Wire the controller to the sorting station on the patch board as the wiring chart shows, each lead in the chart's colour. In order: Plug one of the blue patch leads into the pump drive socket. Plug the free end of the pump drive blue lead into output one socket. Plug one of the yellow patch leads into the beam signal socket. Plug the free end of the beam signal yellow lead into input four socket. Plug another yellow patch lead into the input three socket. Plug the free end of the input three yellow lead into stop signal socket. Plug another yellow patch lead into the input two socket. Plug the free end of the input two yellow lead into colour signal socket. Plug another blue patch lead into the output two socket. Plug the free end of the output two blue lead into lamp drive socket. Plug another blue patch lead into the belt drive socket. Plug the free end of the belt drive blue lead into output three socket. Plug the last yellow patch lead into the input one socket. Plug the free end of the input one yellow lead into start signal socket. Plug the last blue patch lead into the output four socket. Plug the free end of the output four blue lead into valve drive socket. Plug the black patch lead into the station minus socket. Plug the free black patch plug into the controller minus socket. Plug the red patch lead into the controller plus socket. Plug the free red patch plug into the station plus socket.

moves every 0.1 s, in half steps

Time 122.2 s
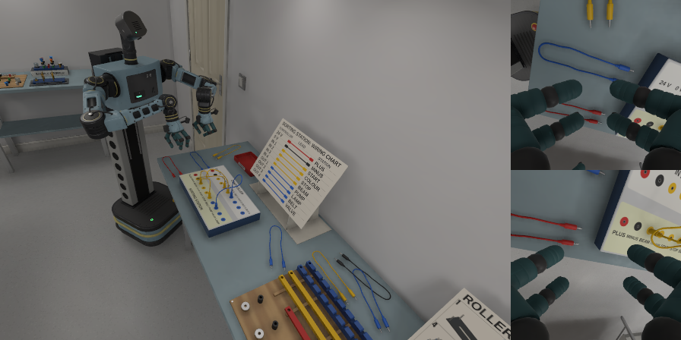C536 R424677527522596481573471438056t519464619i519536619m481536619r481464619e349637492 L449677562500600500576500435022t519519609i519481609m481481609r481519609e440637634

B504556488
B503550489
B503543490
B503536492
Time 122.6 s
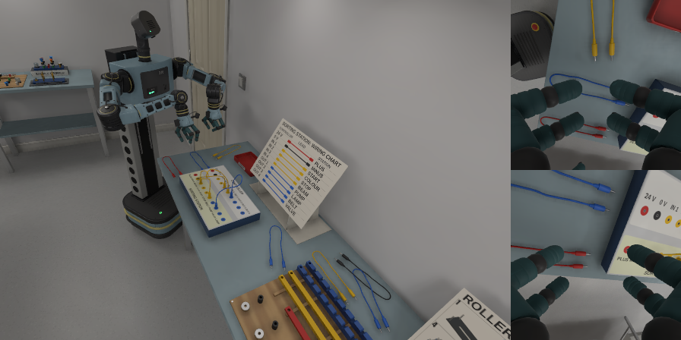C536 R432677542521596480571471436056t519464619i519536619m481536619r481464619e356637510 L459677576500600500574500433022t519519609i519481609m481481609r481519609e452637649

B502529494
B501522495
B501513497
hold
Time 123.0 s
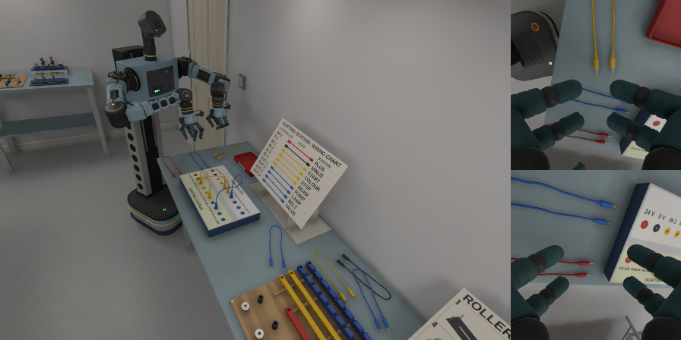C536 R436677548521596480570471435056t519464619i519536619m481536619r481464619e360637518 L462677581500600500573500432022t519519609i519481609m481481609r481519609e458637655

hold
L497502497
R504506496 L500514500499500499500
R514512491500498500500 L506534503496500499500
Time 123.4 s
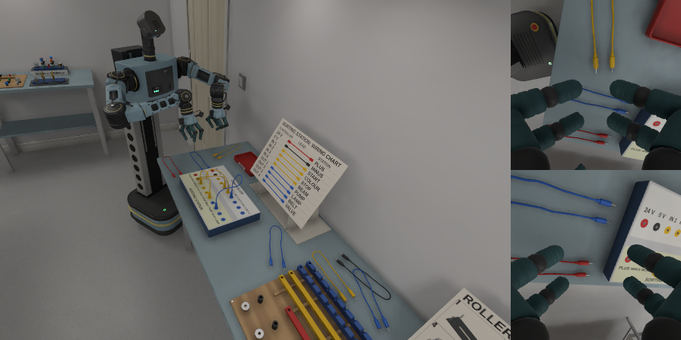C536 R436677546521596480570471435057t519464619i519536619m481536619r481464619e360637518 L462678580500600500573499432022t519519609i519481609m481481609r481519609e458637656

R523524481 L510562504494500500500
R532532469500496500500 L511588502494498500500
R540544461499494499500 L511608505500494500500
R547548456499494499500 L509614508506492500500
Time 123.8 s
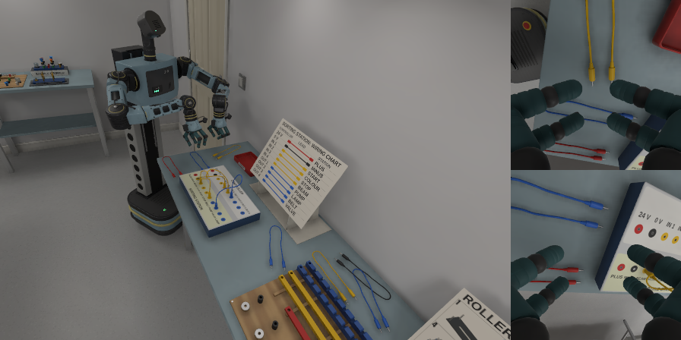C536 R442684541521596481572471437057t519463619i519536619m481536619r481464619e361639518 L464694580500600498574499433022t519519609i519481609m481481609r481519609e457643658

R545548458499494499500 L505604515506492500500
R539540462 L500588517503494500500
R529530472500496497500 L500568517
R521520481 L498550514499496499500
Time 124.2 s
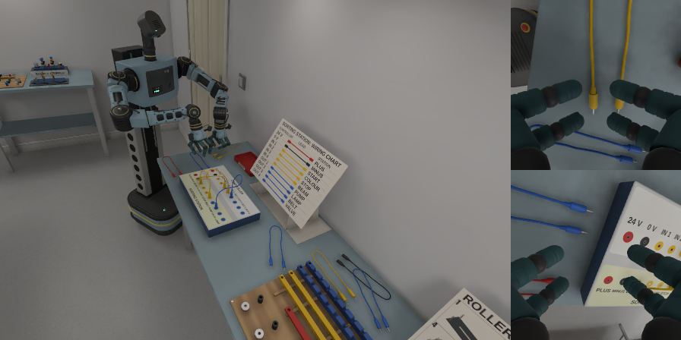C536 R449691534522596482574472439057t519463619i519536619m481536619r481464619e364641520 L465709583500600501577501436022t519519609i519481609m481481609r481519609e455650658

R510512490 L499528510
hold
hold
hold
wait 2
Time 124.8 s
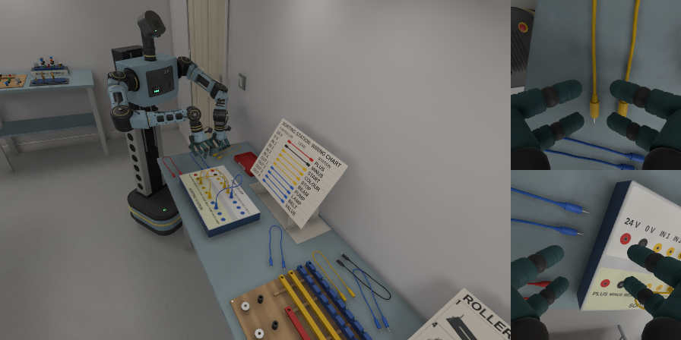C536 R450692533523596482574471439057t519463619i519536619m481536619r481464619e364642521 L465712583500600500577500437022t519519609i519481609m481481609r481519609e455652659

R500498503
R500496503 L500498503
hold
R500498503
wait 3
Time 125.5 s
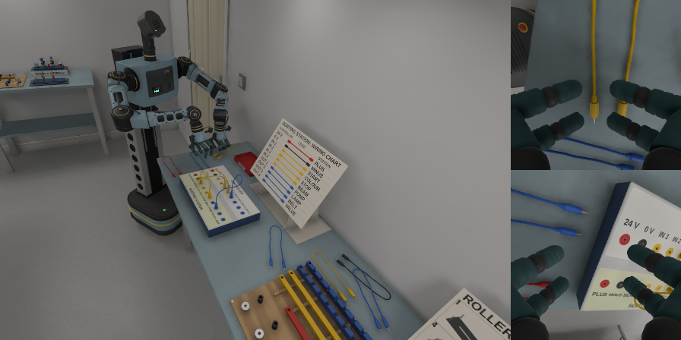C536 R450692533523596482574471439057t519463619i519536619m481536619r481464619e364642521 L465712584500600500577500437022t519519609i519481609m481481609r481519609e455652659

L499516504
L497532506
L497542506
L497540503
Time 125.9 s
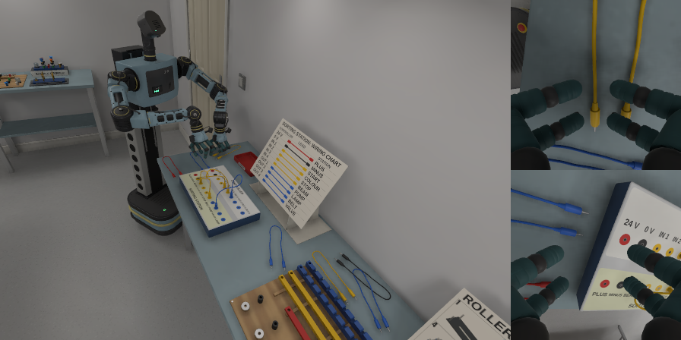C536 R450692533523596482574471439057t519463619i519536619m481536619r481464619e364642521 L465716584500600500577500437022t519519609i519481609m481481609r481519609e454653659

L497532503
L499522501t500495500i500505500m500505500r500495500
L499514501
L499510501t500495500
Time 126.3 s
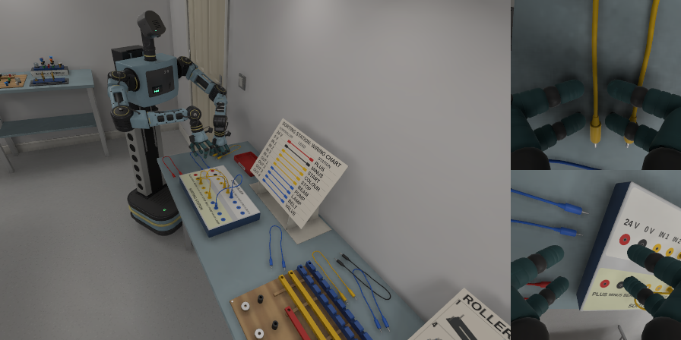C536 R450692533523596482574471439057t519463619i519536619m481536619r481464619e364642521 L465721584500600500577500437016t519516609i519484609m481484609r481516609e453655659

Lt500495500i500505500m500505500r500495500
Lt500495500i500505500m500505500r500495500
Lt500495501
Lt500496501i500504501m500504501r500496501
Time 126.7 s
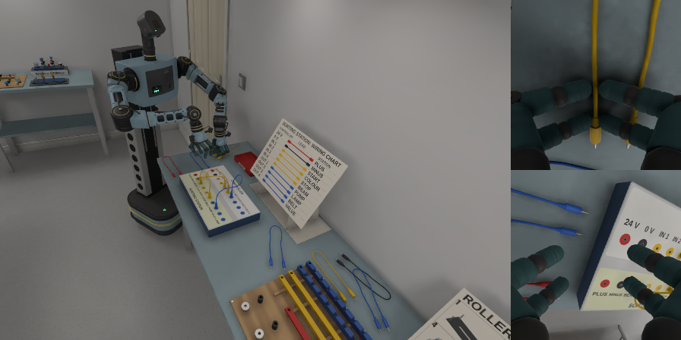C536 R450692533523596482574471439057t519463619i519536619m481536619r481464619e364642521 L465721584500600500577500437004t519510608i519489608m481489608r481510608e453655659

Lt500496501i500504501m500504501r500496501
L499504504t500496501i500504501m500499501r500501501
Lt500495500i500505500
Lt500495500i500505500
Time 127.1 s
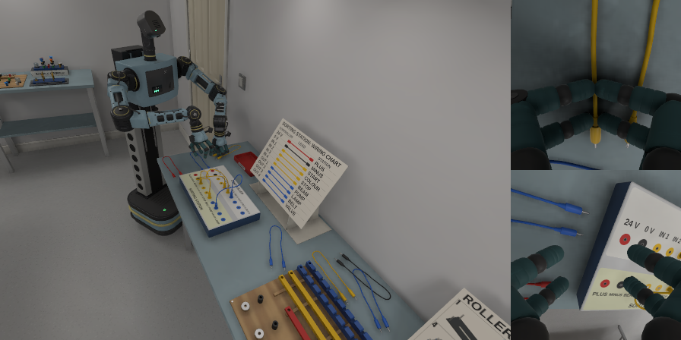C536 R450692533523596482574471439057t519463619i519536619m481536619r481464619e364642521 L465721584500600500577500437000t519506609i519492609m481490609r481510609e453655659

Lt500500499i500501500m500501500r500499500
Lt500495495i500509493m500509494r500491494
L500502503t500490491i500516486m500517487r500484487
L500496503t500486487i500520480m500520481r500480481
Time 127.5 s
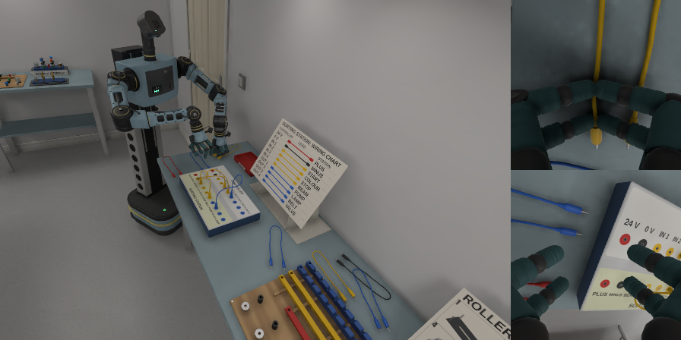C536 R450692533523596482574471439057t519463619i519536619m481536619r481464619e364642521 L465721584500600500577500437000t519505608i519493608m481492608r481508608e453655659

L500488503t500487488i500519482m500518483r500482483
L497482503t500488489i500517484m500515487r500485487
L497474503t500490491i500515487m500513490r500487490
L497472503t500492494i500511491m500509493r500491493
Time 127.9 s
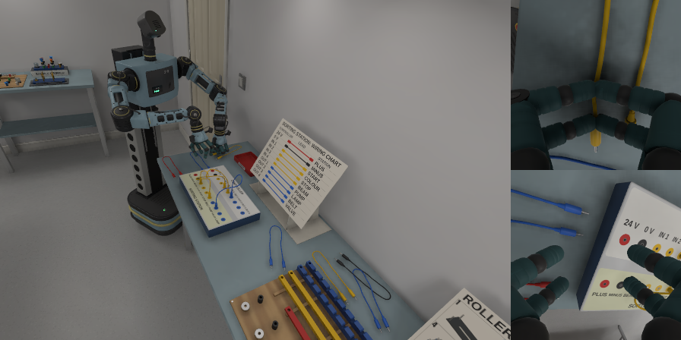C536 R450692533523596482574471439057t519463619i519536619m481536619r481464619e364642521 L465719584500600500577500437000t519505608i519494608m481493607r481506607e453655660

L499480501t500493495i500509493m500507495r500493495
hold
Li500510493
hold
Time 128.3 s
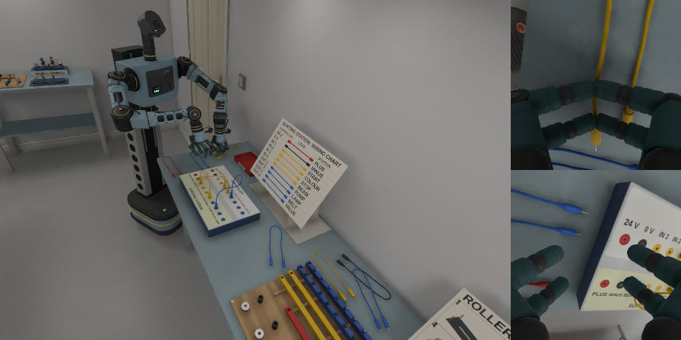C536 R450692533523596482574471439057t519463619i519536619m481536619r481464619e364642521 L465717584500600500577500437000t519505609i519493609m481493607r481506607e454654660

hold
hold
R503498503 L492486503500494500500
R507498504 L486474503499484499500
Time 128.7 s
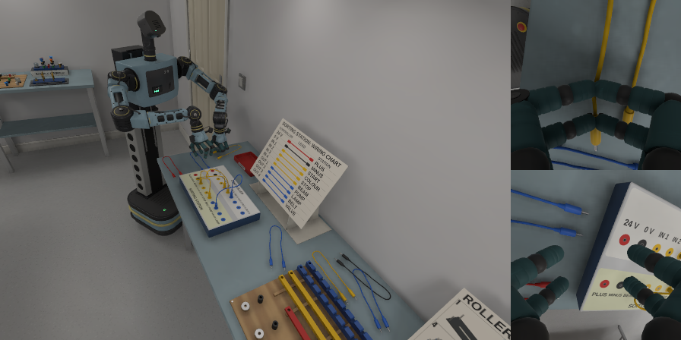C536 R450692533523596482574471439057t519463619i519536619m481536619r481464619e364642521 L464715584500600500579500438000t519505609i519493609m481493608r481506608e454654660

R510498504 L476470505496460499500
R513500504 L472476506491436497500i500511491m500509493r500491493e505504518
R516500504 L468484508489418498500t500491493i500513489m500511491r500490491
R519500507 L468488508489410498500t500490491i500515487m500512489r500488489
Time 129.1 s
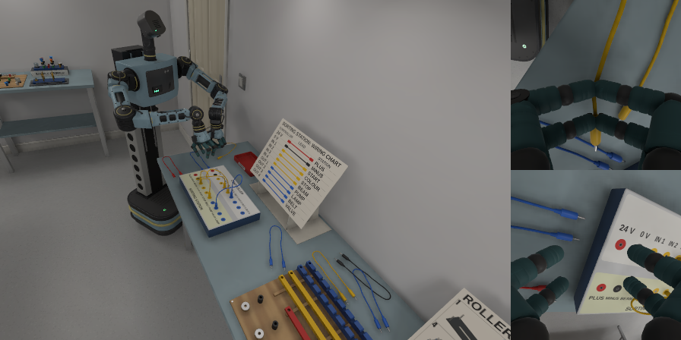C536 R453692534523596482574471439057t519463619i519536619m481536619r481464619e367642522 L460711585503600495596496473000t519505609i519493609m481493607r481506608e455654663

R524500509 L469492507486406500500t500489490i500516485m500514487r500486487
R529500510 L470494505484406502500t500488489i500518483m500516485r500484485
R532500513 L473496505483406503500t500487487i500519481m500517483r500483483
R533500517 L475496506482406505500
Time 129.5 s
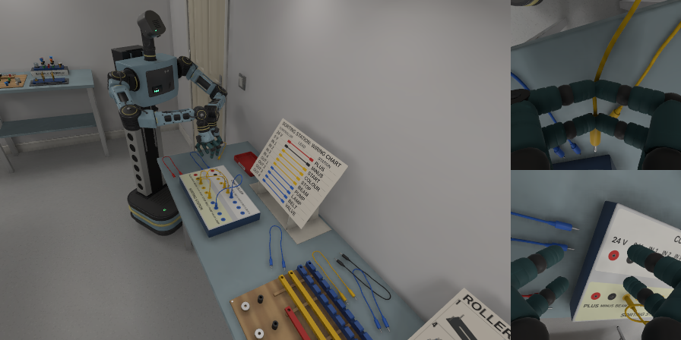C536 R458693535522596482574471439057t519463619i519536619m481536619r481464619e371642525 L455710585507599489595497530000t519505609i519494608m481493607r481506607e453659668

R533500523 L475496506480406506500
R533500529 L475496506479406508500
R532500533 L476496505478408509500
R528500537 L478496506476408511500
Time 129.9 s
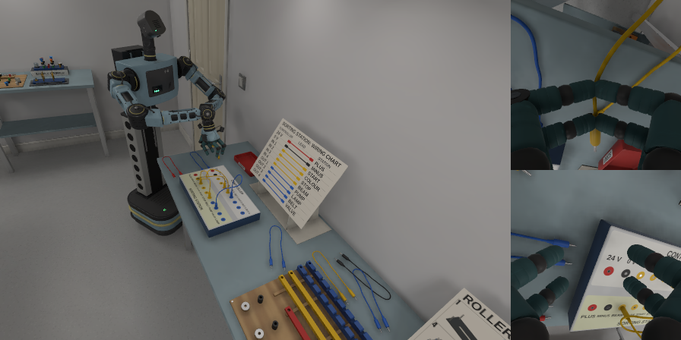C536 R465693540522596482574471439057t519463619i519536619m481536619r481464619e378642529 L451710586511598481563508577000t519505609i519494608m481493607r481506607e450665672

R522502540e530496523 L478498506475408512500
R518502545 L478498506475408512500
R514500546 L478498506474410514500t500487488
R511498546 L478496506472410515500
